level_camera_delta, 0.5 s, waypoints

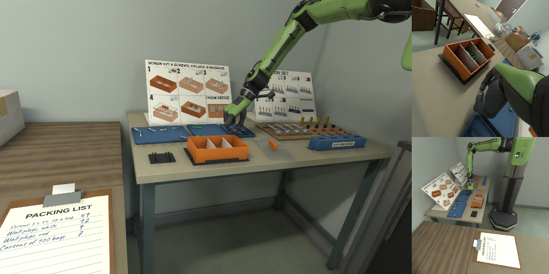R 142 307 856, 2 99 11, -81 8 -58, 5, tips 18 32 107, 19 59 108, 7 45 65, -10 43 57. Base. Camera 1156, 4 37 93, 99 -11 0

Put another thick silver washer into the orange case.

R509488469510559514495t500505497i501496498m500500500r500499502 B500500500
